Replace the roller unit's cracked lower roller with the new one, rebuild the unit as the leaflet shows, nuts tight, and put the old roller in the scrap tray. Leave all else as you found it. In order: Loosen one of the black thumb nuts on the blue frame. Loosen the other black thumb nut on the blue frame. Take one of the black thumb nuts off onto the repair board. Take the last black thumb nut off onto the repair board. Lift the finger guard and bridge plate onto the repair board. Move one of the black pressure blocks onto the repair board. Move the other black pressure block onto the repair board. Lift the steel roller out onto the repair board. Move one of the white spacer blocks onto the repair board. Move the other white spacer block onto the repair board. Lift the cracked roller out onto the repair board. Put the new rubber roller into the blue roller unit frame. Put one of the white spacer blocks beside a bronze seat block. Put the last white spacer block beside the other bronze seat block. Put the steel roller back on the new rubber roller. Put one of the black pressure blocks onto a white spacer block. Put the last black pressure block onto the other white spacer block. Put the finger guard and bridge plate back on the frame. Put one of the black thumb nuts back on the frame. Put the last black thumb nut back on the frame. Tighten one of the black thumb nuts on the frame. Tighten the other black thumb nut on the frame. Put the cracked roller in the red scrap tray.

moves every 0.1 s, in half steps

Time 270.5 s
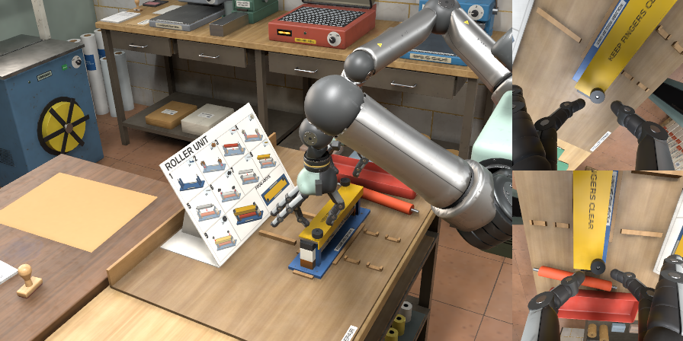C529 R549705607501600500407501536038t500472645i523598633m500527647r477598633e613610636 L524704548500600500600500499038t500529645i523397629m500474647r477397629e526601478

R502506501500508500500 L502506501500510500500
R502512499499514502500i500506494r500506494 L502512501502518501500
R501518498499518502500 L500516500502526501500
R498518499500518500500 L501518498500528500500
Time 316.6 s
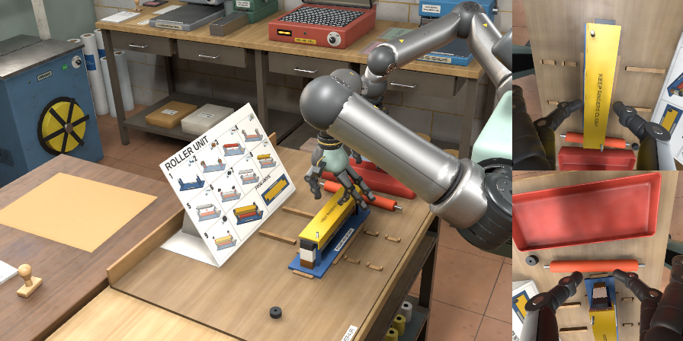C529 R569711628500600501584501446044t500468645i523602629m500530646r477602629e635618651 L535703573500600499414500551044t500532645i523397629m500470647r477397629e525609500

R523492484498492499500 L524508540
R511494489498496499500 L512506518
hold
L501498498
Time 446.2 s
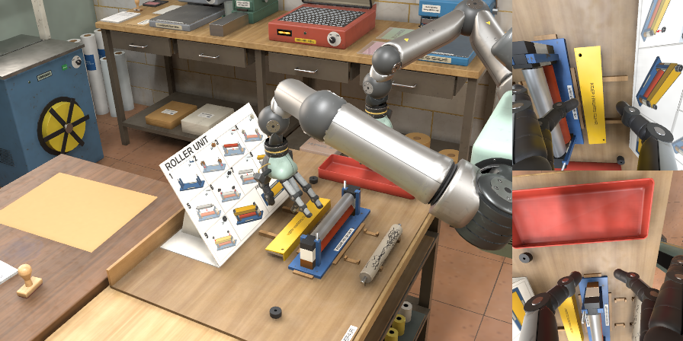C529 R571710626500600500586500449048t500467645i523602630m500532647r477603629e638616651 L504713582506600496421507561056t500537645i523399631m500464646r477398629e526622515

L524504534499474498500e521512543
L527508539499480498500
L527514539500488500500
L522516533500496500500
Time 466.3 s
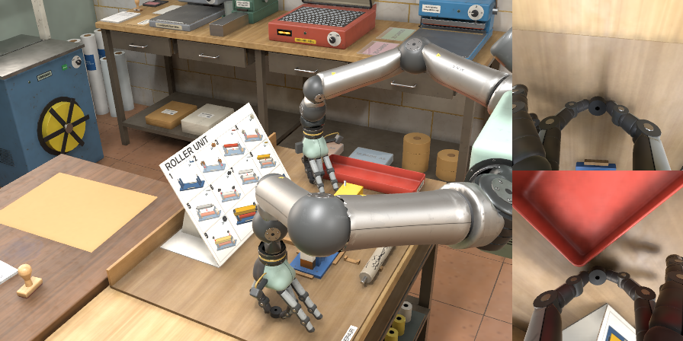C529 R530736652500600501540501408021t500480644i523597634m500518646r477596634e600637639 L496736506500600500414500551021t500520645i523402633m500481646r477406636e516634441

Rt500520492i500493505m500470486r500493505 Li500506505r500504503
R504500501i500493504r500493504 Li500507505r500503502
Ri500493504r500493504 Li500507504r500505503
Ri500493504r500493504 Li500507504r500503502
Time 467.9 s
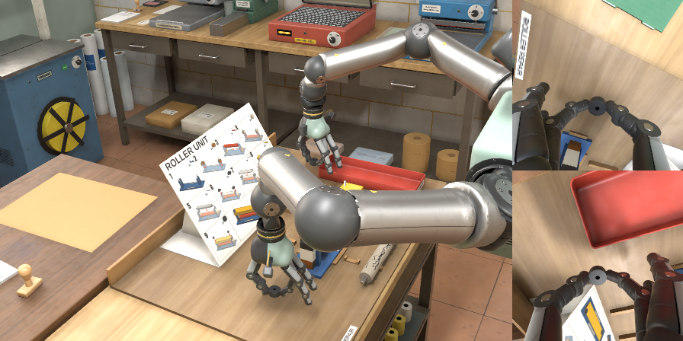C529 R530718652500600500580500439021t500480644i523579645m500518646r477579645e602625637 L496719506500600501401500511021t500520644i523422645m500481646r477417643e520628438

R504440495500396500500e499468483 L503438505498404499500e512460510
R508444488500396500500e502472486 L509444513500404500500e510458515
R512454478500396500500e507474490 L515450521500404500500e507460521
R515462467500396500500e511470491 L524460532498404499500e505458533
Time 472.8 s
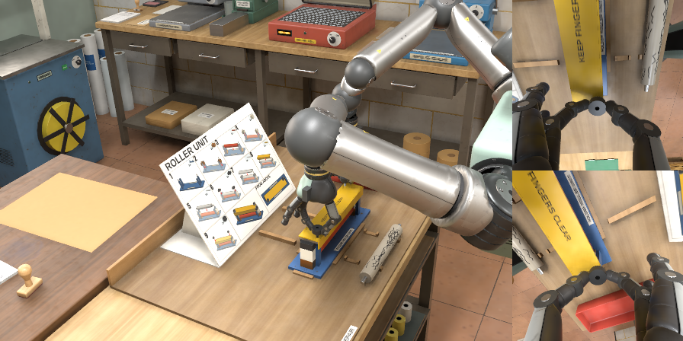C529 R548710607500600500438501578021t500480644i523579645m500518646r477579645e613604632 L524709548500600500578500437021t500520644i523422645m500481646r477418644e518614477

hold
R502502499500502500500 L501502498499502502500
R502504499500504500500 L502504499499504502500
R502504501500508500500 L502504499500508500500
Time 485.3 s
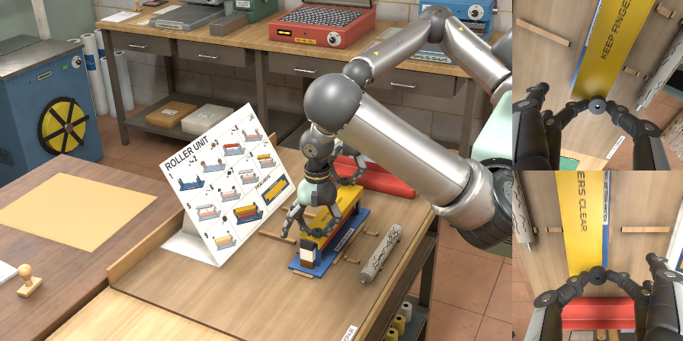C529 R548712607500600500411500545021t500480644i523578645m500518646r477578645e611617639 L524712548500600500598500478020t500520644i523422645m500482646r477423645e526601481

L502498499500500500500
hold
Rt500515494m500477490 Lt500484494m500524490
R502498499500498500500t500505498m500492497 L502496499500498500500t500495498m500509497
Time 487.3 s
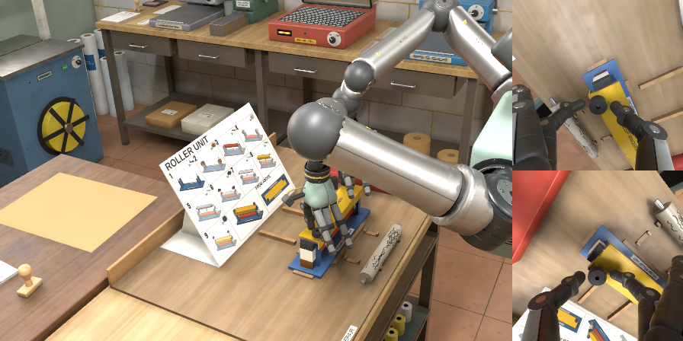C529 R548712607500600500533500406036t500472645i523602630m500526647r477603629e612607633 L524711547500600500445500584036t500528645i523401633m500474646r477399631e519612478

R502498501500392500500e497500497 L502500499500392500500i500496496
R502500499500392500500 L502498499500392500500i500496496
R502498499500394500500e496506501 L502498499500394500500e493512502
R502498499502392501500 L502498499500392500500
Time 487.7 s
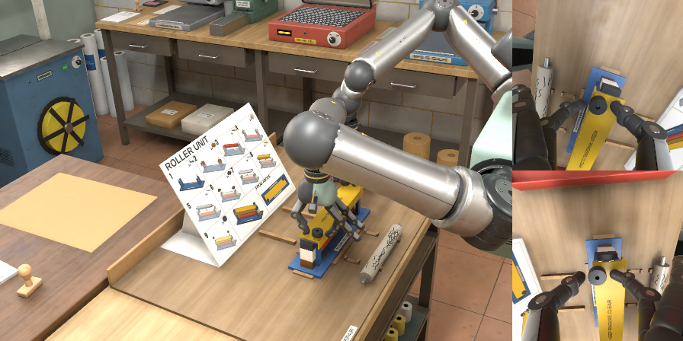C529 R548712607500600500586500450036t500472645i523602629m500526647r477603629e612607633 L524711547500600500404500528036t500528645i523401633m500474646r477399631e517615477

R502500501500392500500e495508503 L502500501500392500500e503496505
R502498499500392500500 L502500499500394500500
R502498499500394500500e497498495 L502498499499394502500i500496496e499504504
R502498499499392502500e498504501 L502498499500392500500e499504504
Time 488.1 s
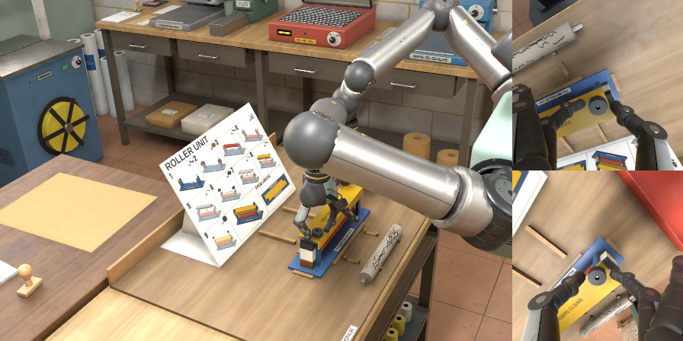C529 R548712607500600500596500528036t500472645i523602629m500526647r477603629e612607633 L524712547500600500413500450036t500528645i523402633m500474646r477399631e517616477

R502498499500394500500 L501498498500394500500e505492505
R502498499500392500500e496506501 L500498500500392500500
R502498499500392500500 L502498499500392500500i500496496
R502500501500394500500e497506503 L502500499500392500500e499502502
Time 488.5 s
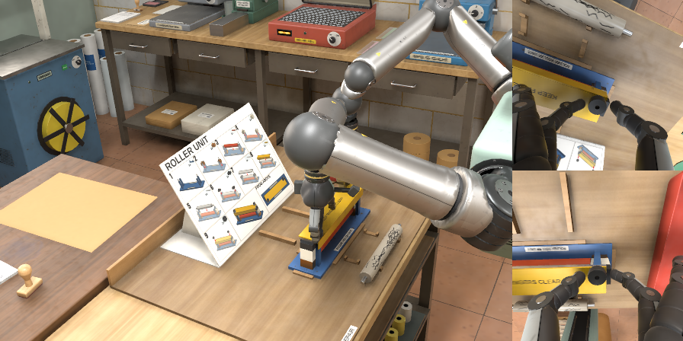C529 R549712607500600500547500588036t500472645i523602629m500526647r477603629e612607633 L524711548500600500475500403036t500528645i523402633m500474646r477399631e517616478

R501498498500392500500 L502500499500392500500e503490503
R502498499500392500500e497496495 L502498499500394500500i500494494
R502498499499396502500 L502498499500396500500
R502500501500414500500 L502498499500414500500e494512500
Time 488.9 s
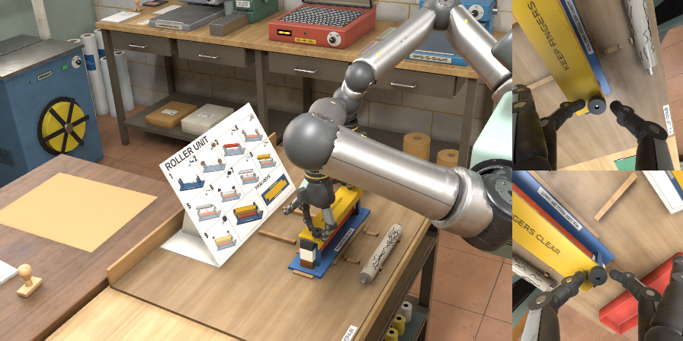C529 R549712607500600500462500592036t500472645i523602629m500526647r477603629e612606632 L524712548500600500559500419036t500528645i523401632m500474646r477399631e517616478

R500498500500436500500 L502498499500436500500i500496496
R502498499500466500500 L502498499500466500500
hold
hold
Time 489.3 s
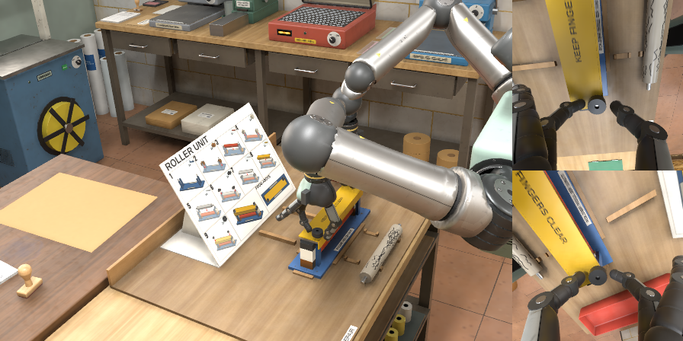C529 R549712607500600500443500582036t500472645i523602629m500526647r477603629e612604631 L524711548500600500575500434036t500528645i523402633m500474646r477399631e516617477

hold
Rt500503500m500496500 Lt500497500i500496496m500503500r500498498
Rt500504500m500495500 Lt500495500m500504500
Rt500504500m500495500 Lm500504500
Rt500504500m500495500 Lt500495500m500504500
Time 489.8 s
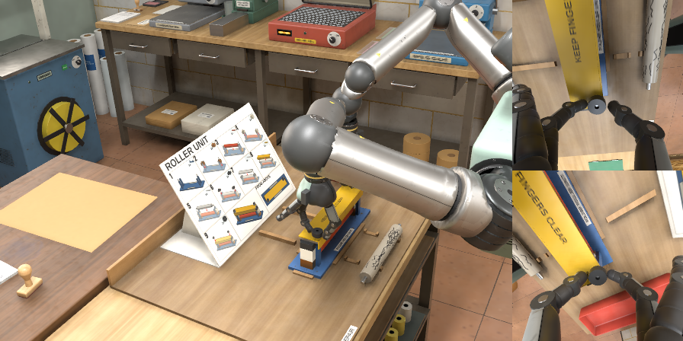C529 R548712607500600500443500582029t500475645i523602629m500522647r477603629e612604631 L524711548500600500575500434030t500525645i523402633m500477646r477400632e516617477

Rt500504500m500495500 Lt500495500m500504500
Rt500504500m500499500 Lm500504500
Rt500504500 Lt500496500m500499500
Rt500504499i500499501m500492497 Lt500497499i500496496m500506498
Rt500511496i500495504m500479492r500497503 Lt500489496i500498499m500518493r500500499
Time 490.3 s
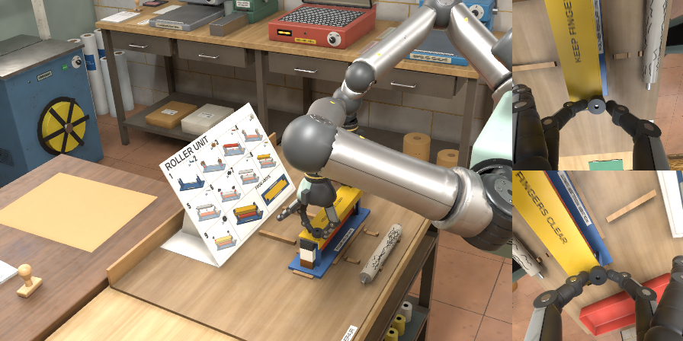C529 R549712607500600500443500582024t500479645i523602629m500520647r477603629e612604631 L524711548500600500575500434024t500520645i523402633m500479646r477400632e516617477

Rt500518492i500494505m500468485r500494505 Lt500482492i500501501m500529487r500503503
R502498499500512500500t500519491i500494505m500468484r500494505 L502498499500512500500t500481491i500505504m500531485r500506505
R502498499500534500500t500520492i500494505r500494505 L502498499501534502500t500480491i500507505m500530486r500506504
R502498499500560500500i500494505m500469485r500494505 L502498499501560502500i500507505r500506504e505490504
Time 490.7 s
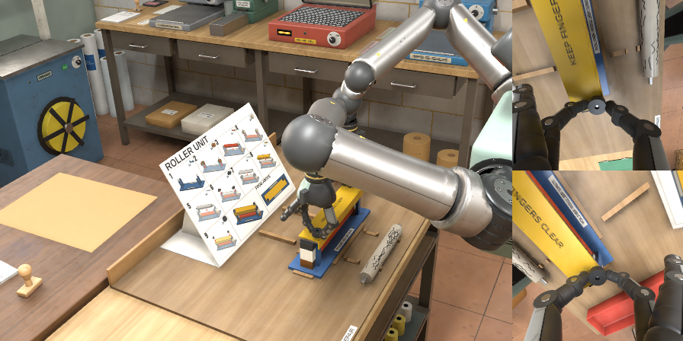C529 R548712607500600500458500591021t500480644i523595635m500518646r477596635e612605632 L524712548499600500562501422021t500519644i523407637m500481646r477407637e516617477

R501498498500584500500i500493505r500494505 L502498499500584500500t500481492i500505504r500505503
R501498498500598500500i500493504r500494504 L502498501498598499500i500506504r500507504
R502498499499602502500i500494504r500496503e497518512 L502498501500602500500e509484507
R502498499499602502500i500494504r500497502 L502498501500602500500i500503502r500507504
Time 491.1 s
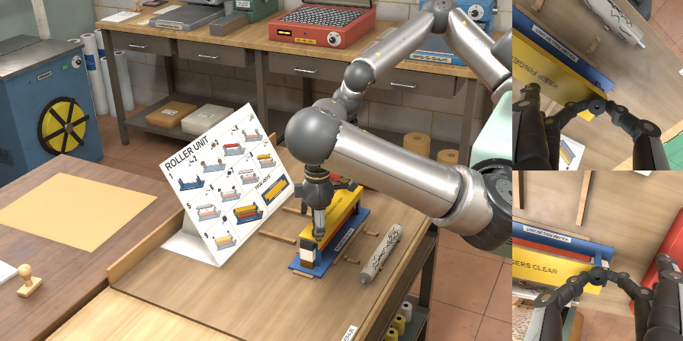C529 R548712607500600500528500596021t500480644i523588640m500518646r477590639e612609635 L524712547500600500495500400020t500519644i523413641m500481646r477414641e518614478

R502498499500602500500i500493504r500496502 L504498499500602500500i500502501r500507503
R500498500500604500500i500496502r500499501 L504498499500604500500e509486507
R501498498500602500500r500498501 L502498499500604500500r500505502
R502498499500602500500i500499500r500497502 L504498499500602500500i500502501
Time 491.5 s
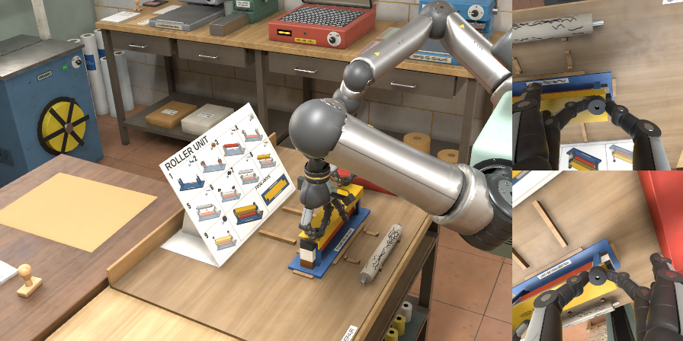C529 R548712607500600500582500558021t500480644i523582643m500518646r477588641e612613637 L524712547500600500434500425020t500519644i523414642m500481646r477420644e520611478

R502498501500604500500i500498501r500498501e494516507 L504498499500602500500e510484509
R502498501500602500500 L504498499500602500500
R502498501500600500500i500497501r500499500 L504498499500602500500i500502501r500501501
R502498501500602500500e496508501 L504498499500604500500e514482510
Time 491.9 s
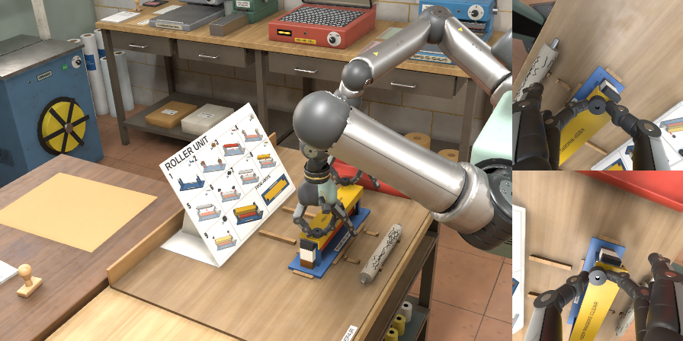C529 R548712607500600500597500476021t500480644i523580644m500518646r477585642e611617640 L524712547500600500400500501020t500520644i523416643m500481646r477422645e521607479

R502498501500602500500r500497501e498494493 L504498499500602500500
R502496499502604501500t500519492i500499500r500496502 L505498497499602502500i500502501
R502496499502602501500e496504499 L505498497499602502500e498500506
R502498501500602500500r500496502e499496498 L504498499500604500500
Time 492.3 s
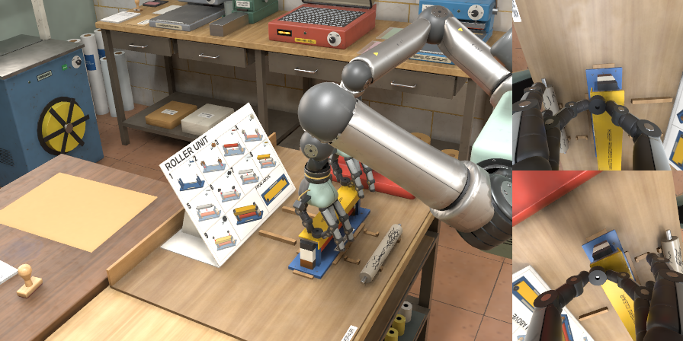C529 R548712607500600500561500421021t500480644i523578645m500518646r477582644e611617639 L524712547500600500422500563020t500520644i523418644m500481646r477422645e524604480

R502498499500602500500 L503498497500602500500
R504496499500602500500e497508503 L503496497500602500500e501500504
R504496499500604500500e499494498 L503498497500604500500e494510500
R502498499500602500500 L503498497500602500500
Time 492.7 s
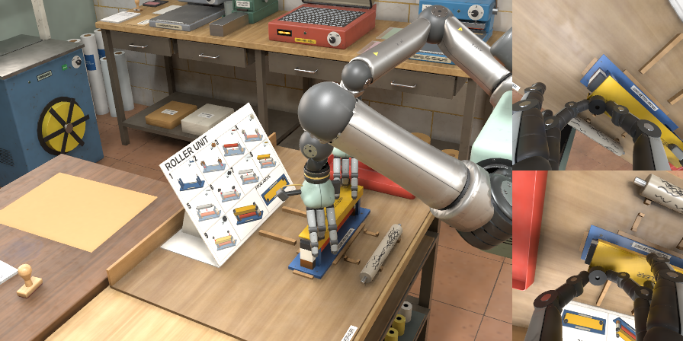C529 R548712607500600500479500402021t500480644i523578645m500518646r477579645e611617639 L524712548500600500498500600020t500520644i523418644m500481646r477422645e524604480

R504496499500602500500e498506501 L503496497499602502500e499502504
R504496499500602500500e499492496 L502498499499602502500e495508503
R502498499500602500500 L502498499500602500500
R502496499502602501500e496506501 L503496497500600500500e501500502
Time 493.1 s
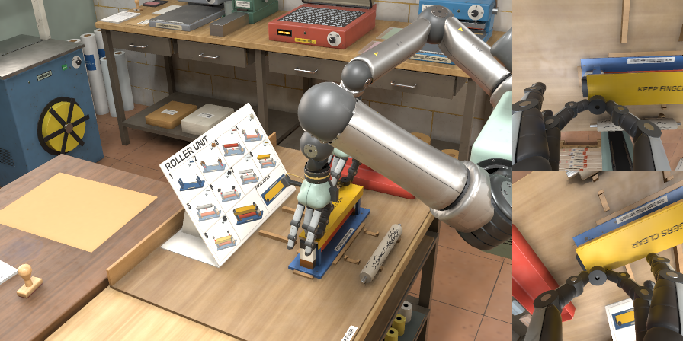C529 R548712607500600500417500444021t500480644i523578645m500518646r477579645e611617639 L524712548500600500568500574020t500520644i523418644m500481646r477422645e524604480

R502496499500602500500e497494495 L502496499500602500500e496506501
R502498499500602500500e497494495 L502498499500602500500
R502496499500604500500 L503498497500604500500
R502496499500592500500 L502496499500592500500
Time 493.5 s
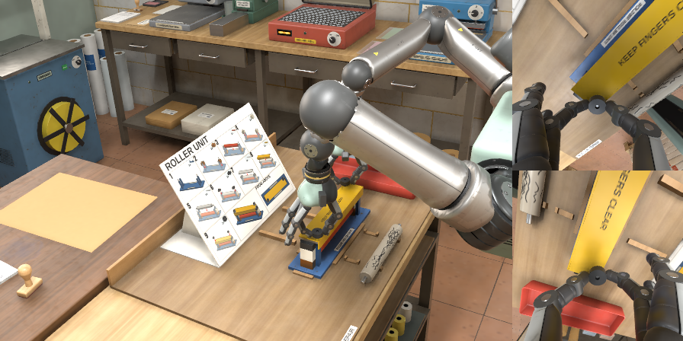C529 R548712607500600500401500516021t500480644i523578645m500518646r477579645e611617640 L524712548500600500600500507021t500520644i523418644m500481646r477422645e524603481

R502498499500574500500e495512503 L502498499500574500500
R502498499500548500500 L502498499500548500500
R502496499500520500500 L502496499500522500500
hold
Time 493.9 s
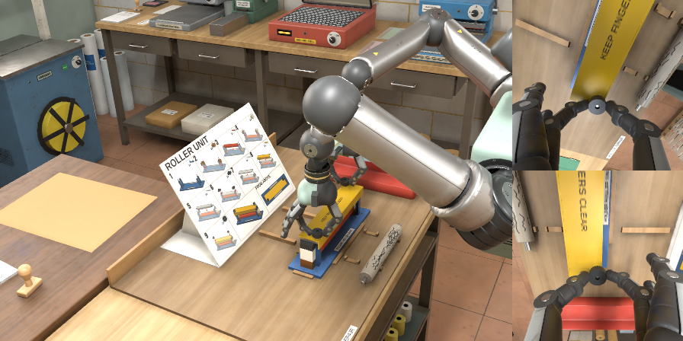C529 R548712607500600500410500544021t500480644i523578645m500518646r477579645e611619640 L524712548500600500598500478021t500520644i523418644m500481646r477422645e526602481

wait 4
R503496497
hold
hold
Rt500510496m500483494 L503496497500498500500t500490496m500515494
R502496499500496500500t500501500m500499500 L503496497500494500500t500501500m500501500
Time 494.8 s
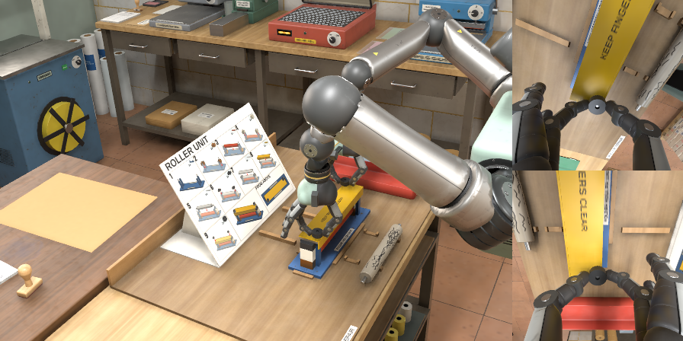C529 R548712607500600500410500544021t500480644i523578645m500518646r477579645e611619640 L524712548500600500598500479021t500520644i523418644m500481646r477422645e526602481

R502496499500490500500t500499500m500501500 L502496499500490500500m500499500
R502496499500482500500 L502496499500482500500t500501500
R502498499500462500500t500499499m500500499 L502498499500462500500
R502498499500442500500i500502499m500500499r500502499 L502498499500442500500t500501500m500500499
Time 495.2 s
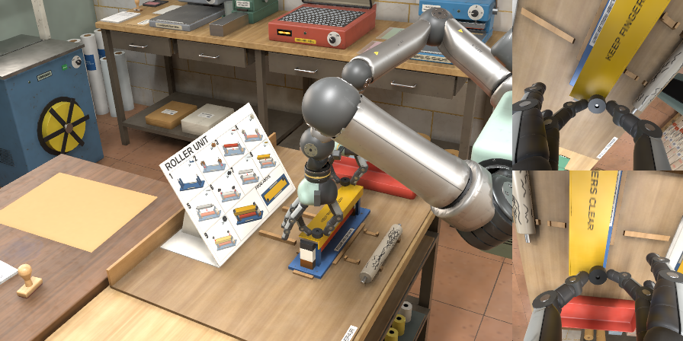C529 R548712607500600500404500528026t500478645i523578645m500521647r477579645e611618640 L524711548500600500600500495025t500522645i523418644m500478646r477422645e525603481

R502498499500420500500t500495500i500503499m500504500r500503499e499482489 L502498499500418500500t500505500i500499499m500497500r500498499
R502498499500402500500t500493500i500513493m500506499r500513493 L502500499500402500500t500507500i500489493m500496500r500487493
R502498499502394501500t500495501i500517490m500505500r500514492 L501500498502394501500t500506500i500487492m500496500r500484491e488516497
R502500499502392501500i500516490m500502500r500516489 L501500498500392500500t500503500i500485490r500484491
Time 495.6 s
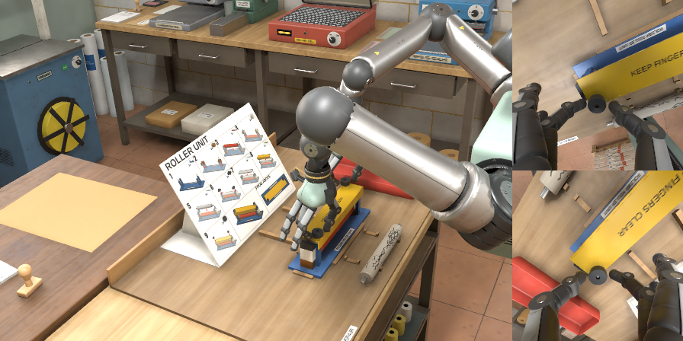C529 R548712607500600500408500461035t500473644i523588640m500526646r477589640e612615638 L524712547500600500580500560034t500527645i523411639m500475646r477413641e523606479

R502498499500392500500i500513491r500512491 L502498499500392500500i500488491m500499500r500487491
R502498499500394500500i500508494r500507494e498482485 L502498499499394502500r500491493
R502498499500392500500i500505496r500505495 L502498499499392502500i500495495r500496496
R502498499500392500500e497478482 L502498499500392500500i500497497r500496496e492516500
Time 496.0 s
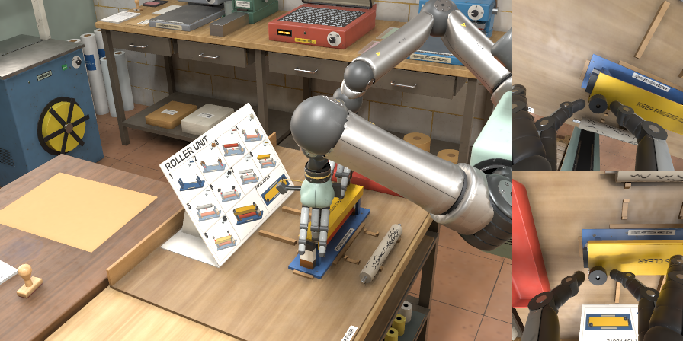C529 R548712607500600500465500406036t500472645i523601631m500526647r477600632e612611636 L524711547500600500512500599036t500528645i523400631m500474646r477400632e520610478

R502498501500394500500i500502498 L502498499500394500500
R500498500500394500500r500502499 L500498500500394500500
R501500498500394500500e495498495 L502500501500392500500e492516500
R501498498500392500500 L502500501500392500500
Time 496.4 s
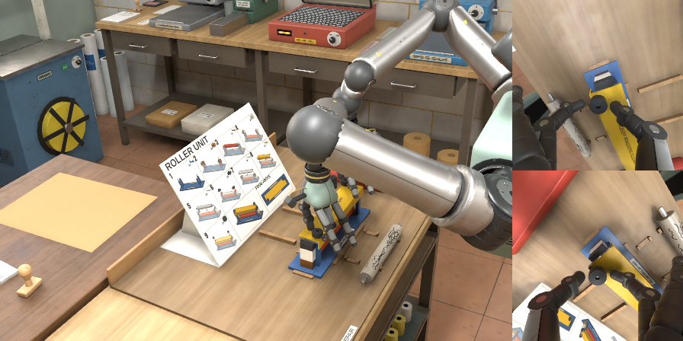C529 R548712607500600500533500406036t500472645i523602629m500526647r477603629e612607633 L524711547500600500445500584036t500528645i523398629m500474646r477398629e518613478

R502498499500392500500 L502498499500392500500
R502498499500392500500e498502501 L502498499500390500500
R502498499500394500500 L502498499500392500500e499500504
R502498501500394500500e496508505 L502498501500394500500e505490505
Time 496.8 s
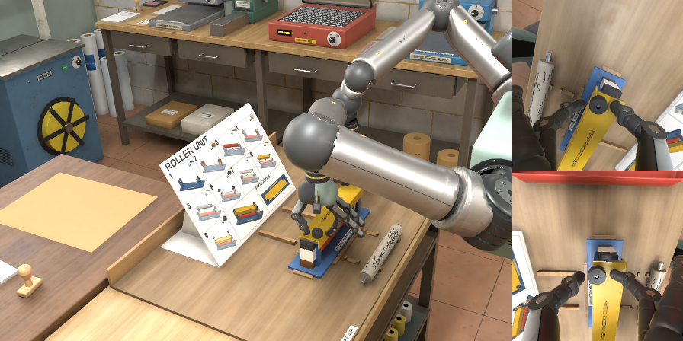C529 R548712607500600500591500458036t500472645i523603629m500526647r477603629e612606633 L524711547500600500402500518036t500528645i523398629m500474646r477398629e517616477

R502498499499392502500 L502498499500392500500
R502500499499394502500e499506502 L502498499500392500500e496510501
R502498499502392501500e496504499 L502498499500392500500e503494505
R502498499500392500500 L502498499500394500500e505492505
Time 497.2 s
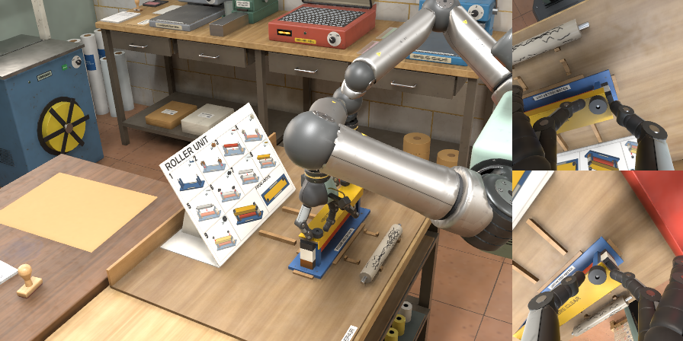C529 R548712607500600500589500545036t500472645i523603629m500526647r477603629e612607633 L524711547500600500425500434036t500528645i523398629m500474646r477398629e517615477

R502498499500392500500e496502499 L502498499500392500500
R502498499500394500500 L502500501500394500500e495510503
R502498501500392500500e496504501 L500500500500392500500e503496505
R500498500500392500500e497506503 L502498499500392500500
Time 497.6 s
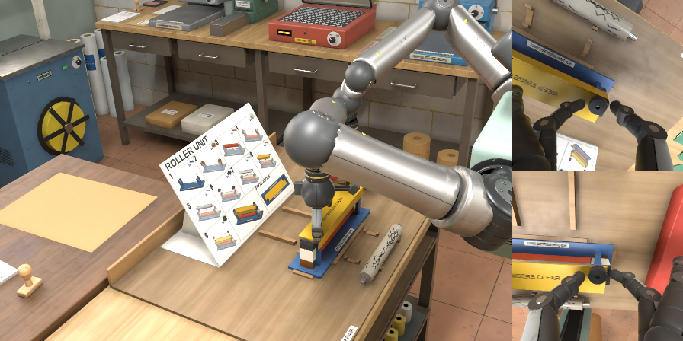C529 R548712607500600500529500596036t500472645i523603629m500526647r477603629e612607633 L524712548500600500495500400036t500528645i523398629m500474646r477398629e517615478

R502498501500392500500 L502498499500392500500
R502498499500396500500 L502500499500396500500e494514500
R503498497500414500500 L501498498500412500500
R502498499500438500500 L502498499500436500500
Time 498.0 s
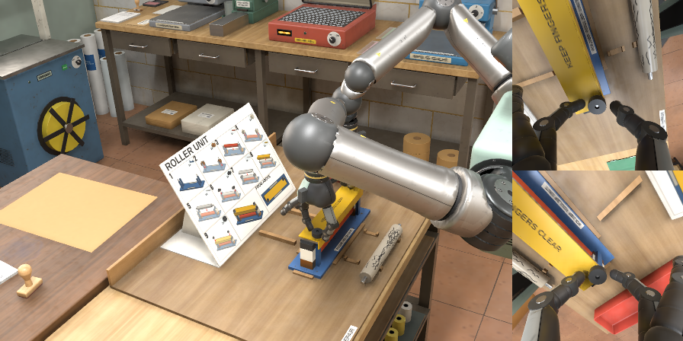C529 R548712607500600500463500593036t500472645i523603629m500526647r477603629e612605631 L524712548500600500559500419036t500528645i523398629m500474646r477398629e516617477

R502498501500466500500 L502498499500466500500
hold
hold
hold
hold
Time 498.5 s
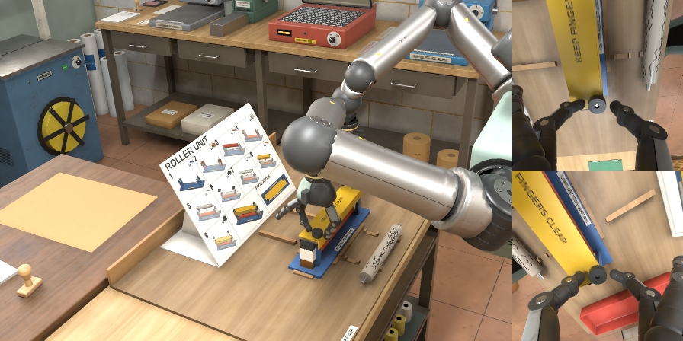C529 R548712607500600500444500583036t500472645i523603629m500526647r477603629e612604631 L524711548500600500575500434036t500528645i523398629m500474646r477398629e516618477

hold
R502500499 L502500499
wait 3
Rt500504500m500497500 Lt500497500m500502500
Rt500505500m500495500 Lt500496500m500504500
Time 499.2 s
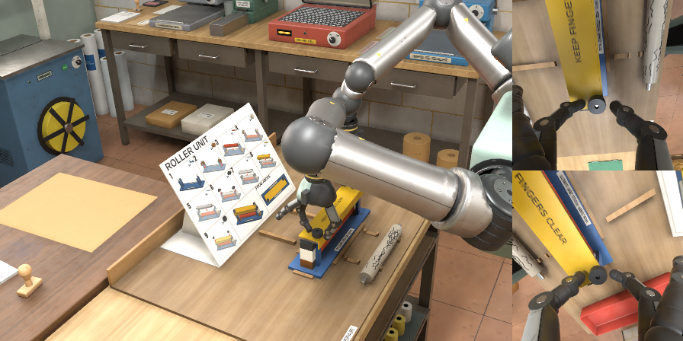C529 R549712607500600500444500583034t500473645i523603629m500525647r477603629e612604631 L524712548500600500575500434034t500527645i523398629m500475646r477398629e516618477

Rt500505500 Lt500496500
Rt500505500m500495500 Lt500496500m500504500
Rt500505500m500495500 Lt500496500m500504500
Rt500505500m500495500 Lt500496500
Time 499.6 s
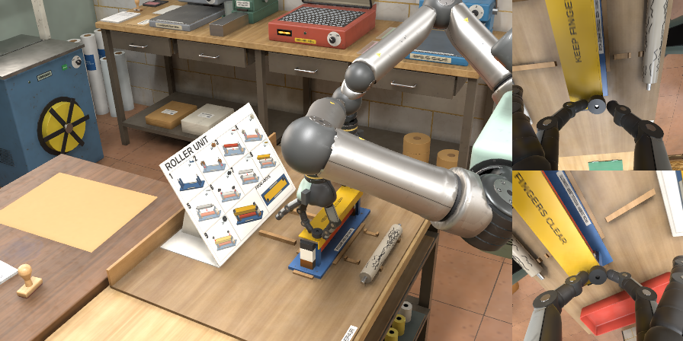C529 R548712607500600500444500583025t500478645i523603629m500520647r477603629e612604631 L524712548500600500575500434026t500522645i523398629m500478646r477398629e516618477

Rt500501500m500499500 Lt500496500m500499500
Rt500508497i500498502m500488495r500499501 Lt500496500
Rt500515494i500494505m500476490r500496504 Lt500497499i500500501m500507498r500501501
Rt500521491m500468484r500493506 Lt500489496i500502502m500520493r500504503
Ri500494505r500493506 Lt500482492i500506505m500530487r500506505
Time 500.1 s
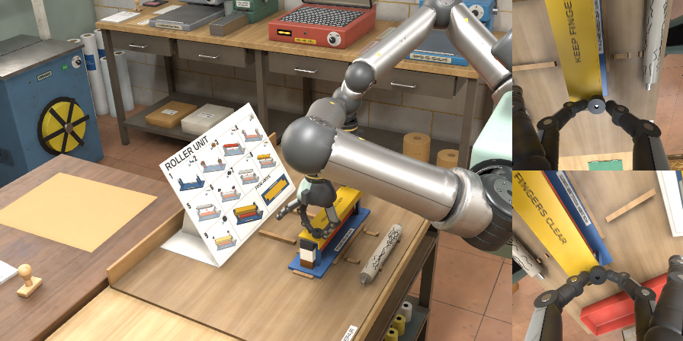C529 R549712607500600500444500583021t500480645i523600632m500519646r477601631e612604631 L524712548500600500575500434024t500520645i523397629m500479646r477398629e516618477

Rt500521491i500494505r500494505 Lt500480491i500506505m500530486r500506505
R502498499499512502500i500494505r500493505 L502498499499512502500t500480491i500506505m500530486r500506505
R502498499499534502500i500493505r500494504 L502498499499534502500i500506505r500506505
R502498499500560500500i500493504r500495503 L502498499500560500500i500507505r500507505e503490503
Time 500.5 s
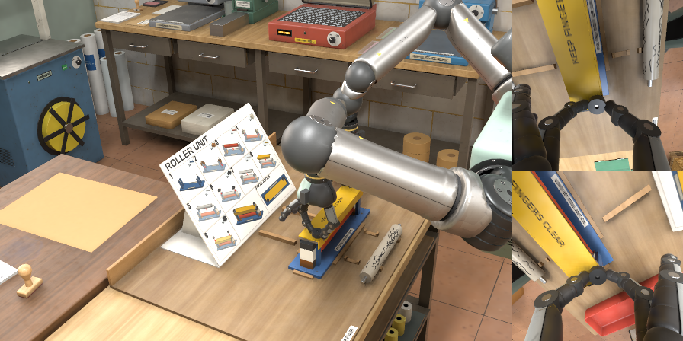C529 R548712607500600500450500587021t500480645i523593637m500518646r477592638e612605632 L524712548500600500570500429021t500519644i523404634m500481646r477405635e516618478

R501498498500584500500i500496502r500495503 L502498499500584500500i500507505r500507504
R501498498500596500500i500495503r500494503 L502498499500598500500i500507504r500507504
R502498499500602500500i500493504r500494503 L502498499500602500500i500507504r500507504e507486504
R502498499500602500500r500495503 L502498499500602500500i500507504r500507504
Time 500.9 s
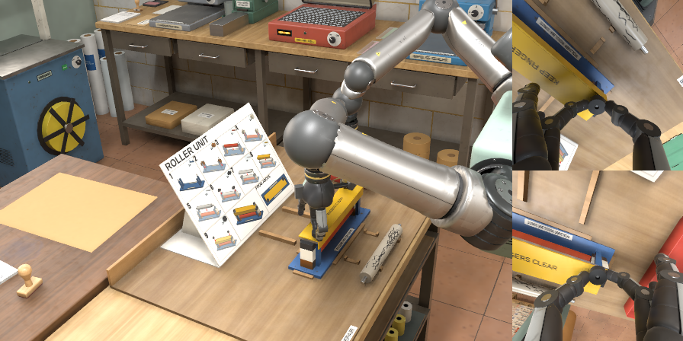C529 R548712607500600500520500598021t500480645i523585642m500519646r477584642e612609635 L524712547500600500505500400021t500519644i523413641m500481646r477414641e517615478

R502498499500602500500i500496502r500495503e496518507 L502498499500602500500i500507504r500507504e509484507
R501498498500602500500 L502498499500604500500i500506503r500506503
R502498499500604500500i500498501r500498501 L504498499500604500500
R502498499500602500500 L504500499500602500500e509484511
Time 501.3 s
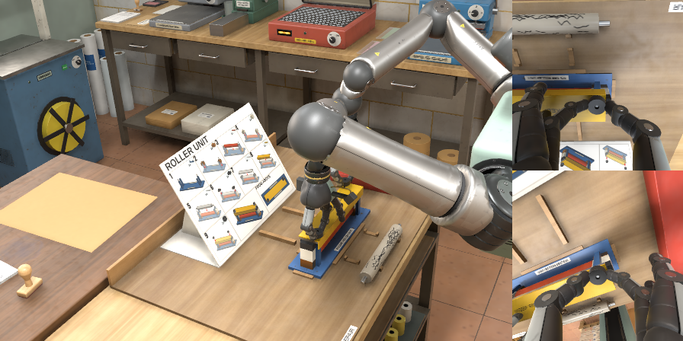C529 R548712607500600500583500556021t500480645i523581644m500519646r477580645e612613637 L524712547500600500434500425020t500519644i523420644m500481646r477421645e519612478

R502498499500602500500 L504498499500602500500i500502501
R502498499500602500500e496516507 L504498499500604500500
R502498499500602500500 L504500499500602500500
R502498499500602500500e496508501 L505498497499602502500e511482511
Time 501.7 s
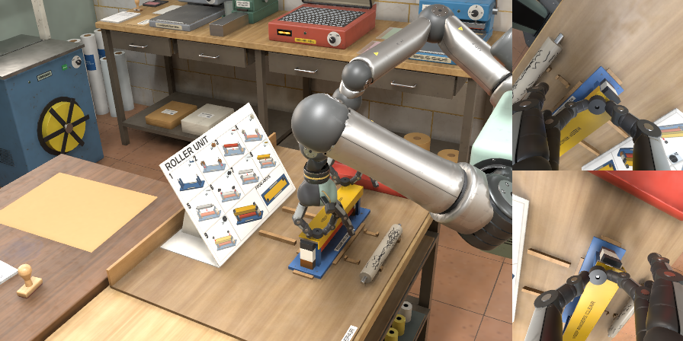C529 R548712607500600500599500485021t500480645i523580645m500519646r477580644e611617639 L524712547500600501400500491020t500519644i523422645m500481646r477421645e521608479

R502498499500604500500e497496495 L505498497499604502500
R502498499500604500500 L505500497500604500500
R502498499500602500500e495512503 L505500497500602500500
R502498499500602500500e497498497 L505500497498602499500e500500508
